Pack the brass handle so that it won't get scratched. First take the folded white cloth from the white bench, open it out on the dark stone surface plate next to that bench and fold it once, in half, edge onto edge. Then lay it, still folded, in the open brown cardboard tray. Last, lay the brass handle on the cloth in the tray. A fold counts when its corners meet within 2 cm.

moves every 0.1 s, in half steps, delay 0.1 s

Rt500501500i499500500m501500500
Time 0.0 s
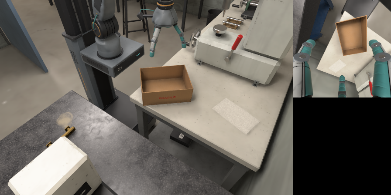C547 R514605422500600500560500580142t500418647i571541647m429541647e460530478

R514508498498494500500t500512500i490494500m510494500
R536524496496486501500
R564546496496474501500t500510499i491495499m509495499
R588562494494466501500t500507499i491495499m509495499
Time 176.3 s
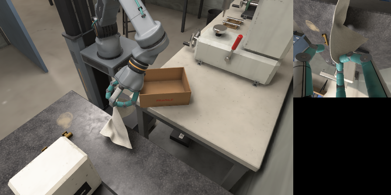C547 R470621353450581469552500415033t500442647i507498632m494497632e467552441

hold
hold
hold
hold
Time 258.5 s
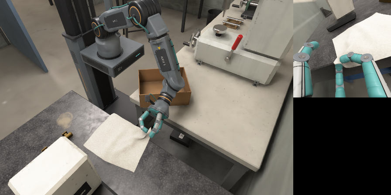C547 R495664353452534419466578553042t500428647i507499630m494494629e495578437

R508504497524484537500
R508504497524484537500
R506504497524484539500
R506504497522484539500
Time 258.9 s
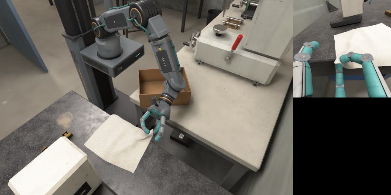C547 R496665352452534419446561558043t500428647i507498631m495494629e495579437

R506504497522484539500
R508504499522482539500
R510504498522482539500
R512504496522484537500
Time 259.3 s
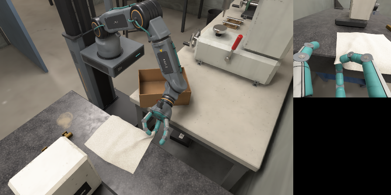C547 R497666351452534419429539559043t500428647i507498631m494494630e496581437

R512504496519486531500
R510502496516490526500
R504502499511492517500
hold
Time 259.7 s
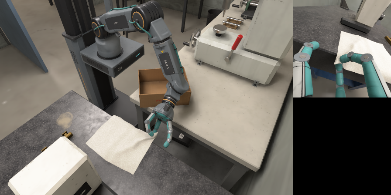C547 R499667351452534419420519556043t500428647i507498631m494494630e497582436

hold
R498498502500500500500
hold
hold
R500498500
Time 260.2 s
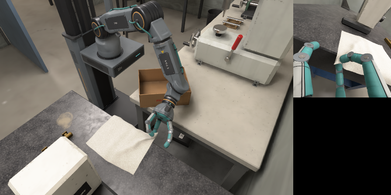C547 R499667351452534419419517556043t500428647i507498631m494495630e497583437

Ri490501500m511503500
Ri510512508m492513509
Ri510511508m491513509
Ri512510507m489512508
Ri514509506m487509507
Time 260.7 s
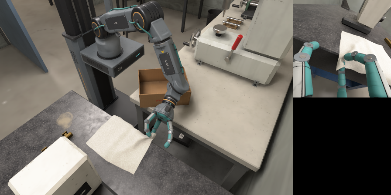C547 R499667351452534419419517556053t500428647i515508639m488506639e497583437

Ri514509505m486509506
Ri515509504m485509504
Ri514508503m487508503
Rm488507501
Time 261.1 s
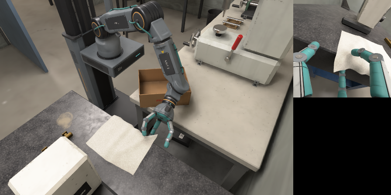C547 R499667351452534419419517556079t500428647i532519646m472517646e497583436

Rm491505500
Rm495503500
hold
hold
R509494519t500510500i513507500m487507500
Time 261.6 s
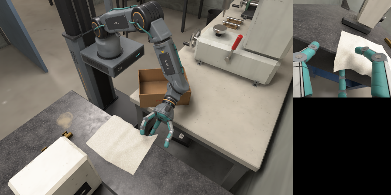C547 R499667351452534419419517556092t500428647i539523647m462522647e497583436

R520492535500500498500t500512500m487508500
R521488545495504493500
R517486544490508485500
R510484537486510478500
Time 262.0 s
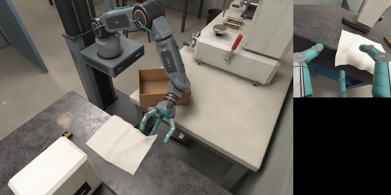C547 R502666355452534419419518556102t500439647i550529647m450529647e499581439

R503484532484510474500
R500484528483512472500m499500500
R500486526483512472500
R499486522486510476500
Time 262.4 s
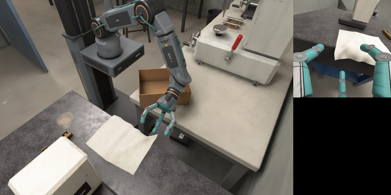C547 R503664361452534419426533558104t500440647i552530647m449530647e500578442

R497488519486510476500
R498492512480516465500
R499494506470522448500
R498498502456532424500
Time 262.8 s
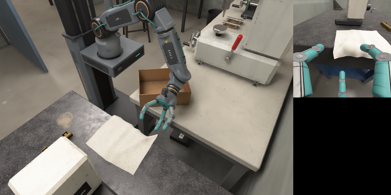C547 R503662364452534419436549559104t500440647i552530647m448530647e500576444

R498498500442540404500
R498498500434546391500
R498498500431550385500
R498498500431550383500
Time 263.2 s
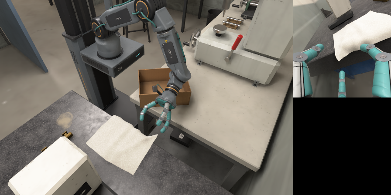C547 R503662364452534419481586547104t500440647i552530647m448530647e500575445

R500498500431550383500
R500498500431548383500
R500498500431548383500
R498498502431550383500
